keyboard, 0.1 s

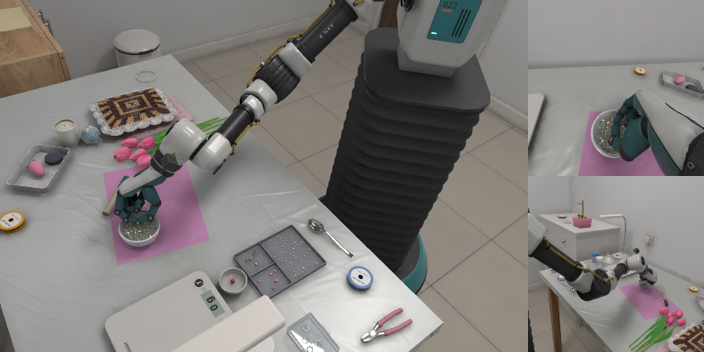R -225 770 600, 2 88 -48, -100 0 -3, 0, tips 17 38 106, 19 52 108, 7 43 69, -10 41 61, -22 40 55. Camera 817, 5 70 71, 100 -8 0

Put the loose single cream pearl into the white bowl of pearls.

> d1 f4
